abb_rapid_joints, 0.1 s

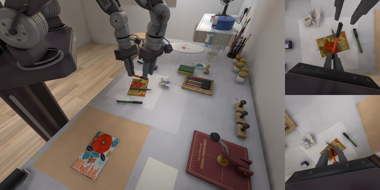R joints 11 46 91 9 50 -136, 456 -229 127, -9 14 -99, -87 -49 1, 32. L joints -40 52 94 8 25 -27, 401 -122 78, 8 -15 -98, -87 -50 0, 9. Torso joints 655. Camera 257 -728 482, 24 70 -68, 94 -34 -2
T_ROB_R: MoveAbsJ [10.5,46.1,90.6,9.1,50.4,-135.9], vmax, fine, tool0;
T_ROB_R: g_MoveTo 31.7;
T_ROB_L: MoveAbsJ [-40.2,51.5,93.7,8.3,25.4,-27.2], vmax, fine, tool0;
T_ROB_L: g_MoveTo 8.9;
Set_torso [655.0];

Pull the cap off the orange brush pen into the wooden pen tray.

T_ROB_R: MoveAbsJ [8.9,47.9,93.5,11.0,45.4,-136.8], vmax, fine, tool0;
T_ROB_L: g_MoveTo 0.0;
